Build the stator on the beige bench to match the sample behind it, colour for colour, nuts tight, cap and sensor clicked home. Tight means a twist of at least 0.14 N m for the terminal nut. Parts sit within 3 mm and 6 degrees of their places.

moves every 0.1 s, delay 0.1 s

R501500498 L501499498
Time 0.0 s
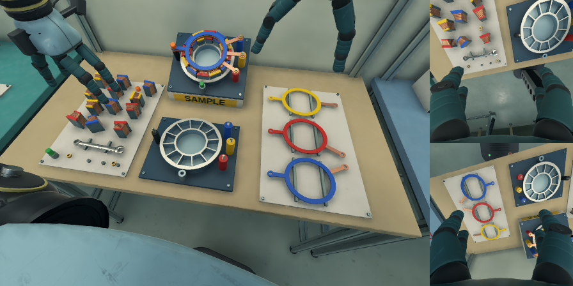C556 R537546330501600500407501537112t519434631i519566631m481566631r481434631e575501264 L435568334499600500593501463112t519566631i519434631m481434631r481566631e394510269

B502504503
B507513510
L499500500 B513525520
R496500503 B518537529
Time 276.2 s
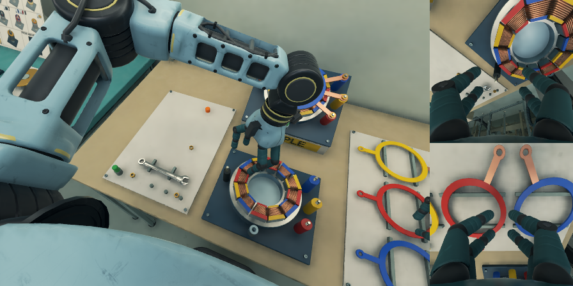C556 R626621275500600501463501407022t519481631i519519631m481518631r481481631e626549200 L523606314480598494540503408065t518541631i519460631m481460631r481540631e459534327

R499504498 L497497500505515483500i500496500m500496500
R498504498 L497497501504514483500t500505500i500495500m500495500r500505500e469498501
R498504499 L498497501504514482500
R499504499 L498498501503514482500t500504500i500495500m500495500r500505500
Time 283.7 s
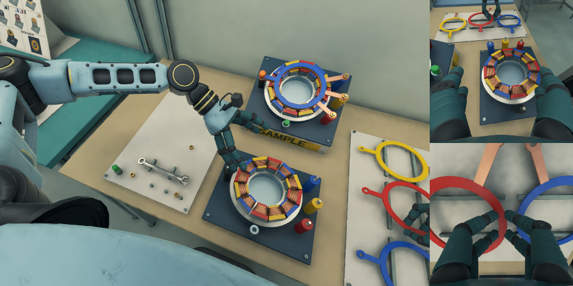C556 R625629274500600501463501407006t519489630i519512631m481511631r481489631e626549202 L525602318570558459450500413112t518566631i519434631m481434631r481566631e413557318

R496484500
R495479500
R495477500
R493476500
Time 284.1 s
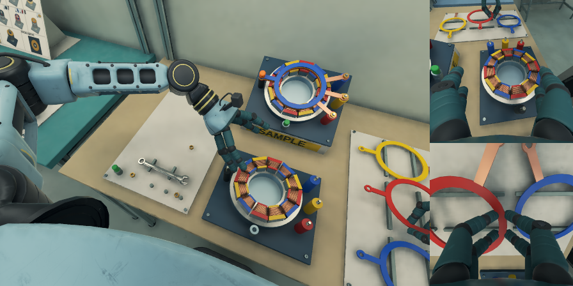C556 R624624274500600501463501407006t519489630i519512631m481511631r481489631e626549200 L525602318570558459450500413112t518566631i519434631m481434631r481566631e413557318

R489476501
R484476501
R478477502
R474478502
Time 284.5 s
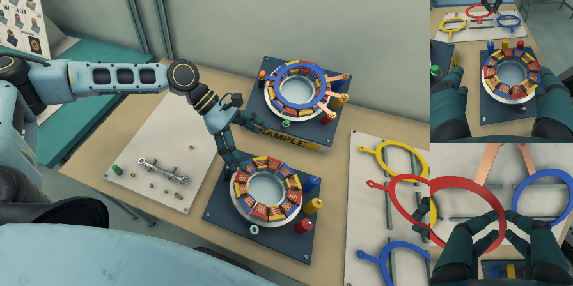C556 R620616275500600501462501407006t519489630i519512631m481511631r481489631e626548200 L525602318570558459450500413112t518566631i519434631m481434631r481566631e413557318

R469480503
R464484503501500500500
R459489504
R455494505
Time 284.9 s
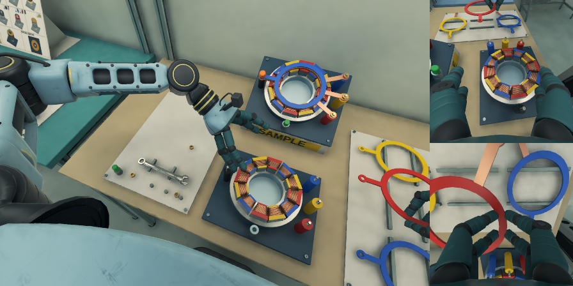C556 R612612276501600501462501407006t519489630i519512631m481511631r481489631e626548201 L525602318570558459450500413112t518566631i519434631m481434631r481566631e413557318

R453497505
R452499505
R452499505
R452499505
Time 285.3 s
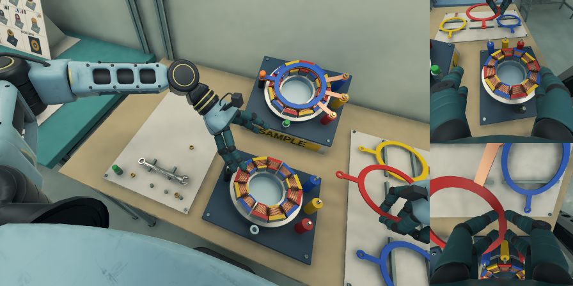C556 R596611278501600502462502407006t519489630i519512631m481511631r481489631e627544209 L525602318570558459450500413112t518566631i519434631m481434631r481566631e413557318

R452499505501499501500
R451499505
R451499506
R450499506t500523487i500465475 L499499499
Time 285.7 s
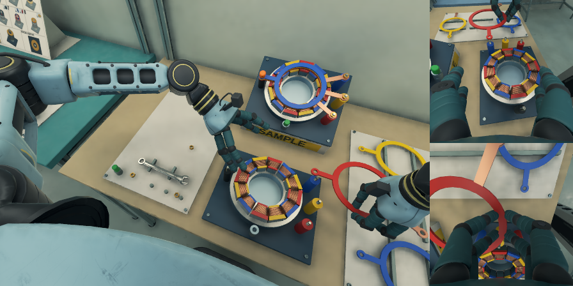C556 R583611280501600502463502407006t519489630i519512631m481511631r481489631e628542217 L525602318570558459450500413112t518566631i519434631m481434631r481566631e413557318

R451499506
R451499505
R451499504e485489549
R450499504
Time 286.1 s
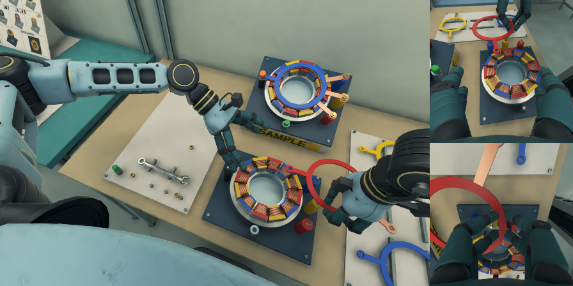C556 R566611282501600502463502407006t518489630i519511630m481511631r481489631e624539236 L525602318570558459450500413112t518566631i519434631m481434631r481566631e413557318

R450499505
R449500505501500500500
R449499506
R450500505
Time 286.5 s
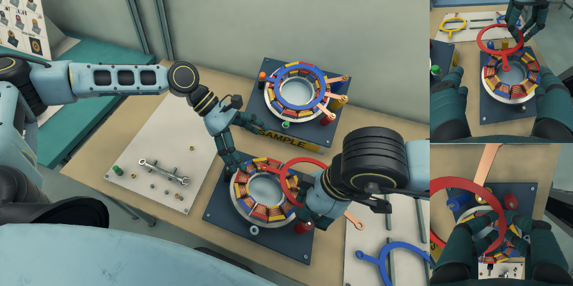C556 R552612283501600502463502407006t518489630i519511630m481511631r481489631e619538248 L525604318571558459450500413112t518566631i519434631m481434631r481566631e413557318

R456501505
R462503504e472499532
R469505503
R475507502
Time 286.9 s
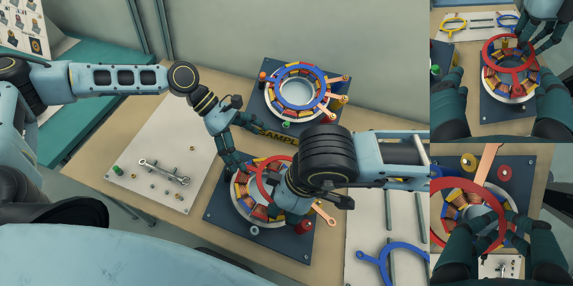C556 R538612285501600502463503407006t518489630i519511630m481511631r481489631e608537263 L525603318571558459450500413112t518566631i519434631m481434631r481566631e414557317

R481507501
R486505500
R491503500
hold
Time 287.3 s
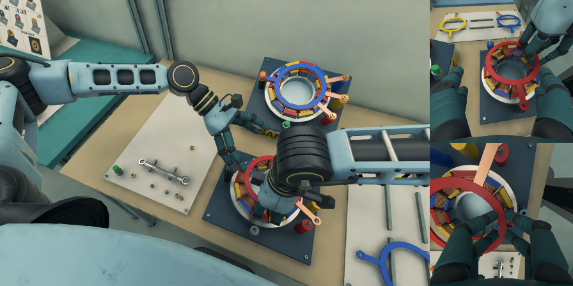C556 R533614286501600502463503407006t518489630i519511630m481511631r481489631e604537267 L525603318571558459450500413112t518566631i519434631m481434631r481566631e414557317

hold
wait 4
R501499498
R502500498
hold
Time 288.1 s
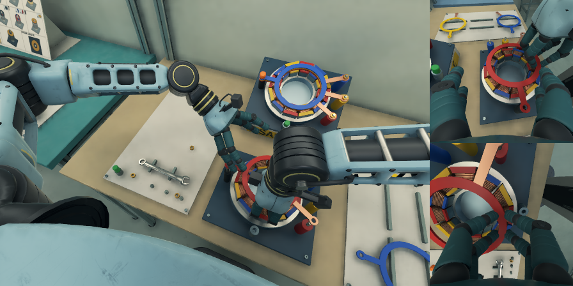C556 R532614286501600503463503407006t518489630i519511630m481511631r481489631e603538268 L525603318571558459450500413112t518566631i519434631m481434631r481566631e414557317

hold
hold
R500499499
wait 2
R500501498501499499500
R499503497
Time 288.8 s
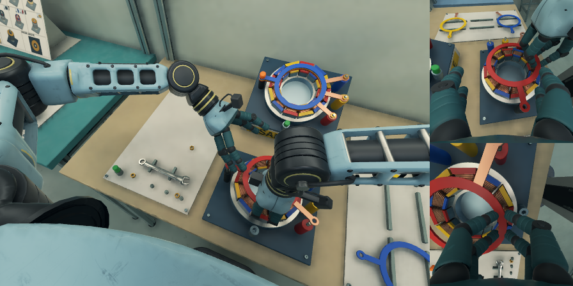C556 R532614286501600503463503407006t518489630i519511630m481511631r481489631e603538268 L525603318571558459450500413112t518566631i519434631m481434631r481566631e414557317

R499505497502499498500
R498506498
R499504498502500499500
hold
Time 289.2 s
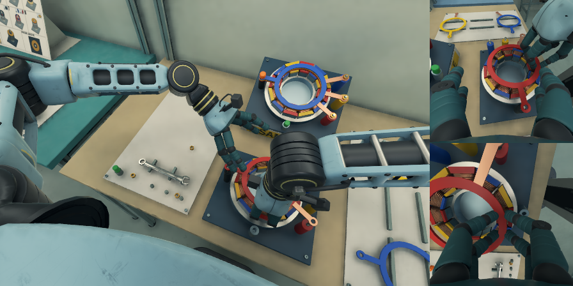C556 R532616286502600504464505407006t518489630i519511630m481511631r481489631e602538269 L525603318571558459450500413112t518566631i519434631m481434631r481566631e414557317

hold
hold
R500500499
hold
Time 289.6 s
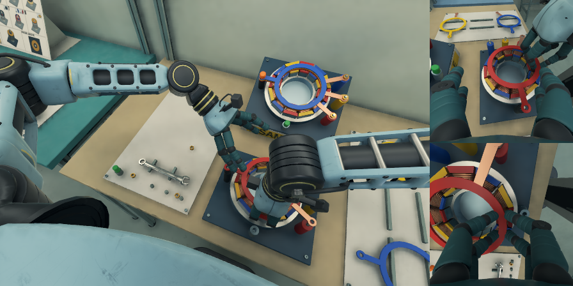C556 R532616286502600505464505407006t518489630i519511630m481511631r481490630e602538269 L525603318571558459450500413112t518566631i519434631m481434631r481566631e414557318

R500500499
R501501499501500499500t500519489i500474482m500471479r500528481
R501503499501501498500r500528481
R501505500r500528480
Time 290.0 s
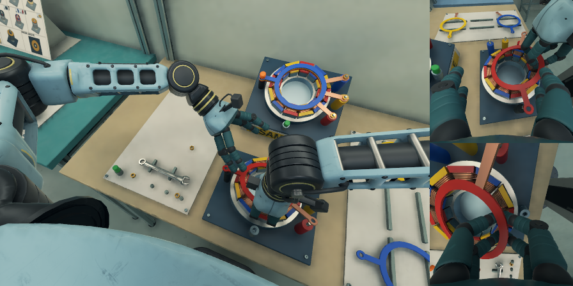C556 R532617286503600505464506407000t518495628i519504627m481505628r481495628e601538269 L525603318571558459450500413112t518566631i519434631m481434631r481566631e414557318

R500506500t500494503i500508504m500501503r500498503
hold
Rm500499502r500499503
Rt500499501i500501501r500502501
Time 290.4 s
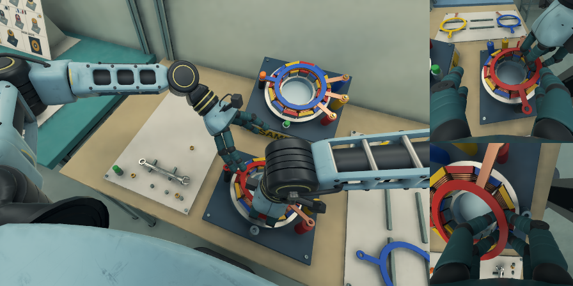C556 R532618286504600506463507407005t518490631i519511631m481507632r481493631e601539270 L525603318571558459450500413112t518566631i519434631m481434631r481566631e414557317

Rt500510495i500484492m500484491r500515492
Rt500520490i500471483m500471481r500527482
Rt500523486i500467476m500465473r500533474
Ri500471479
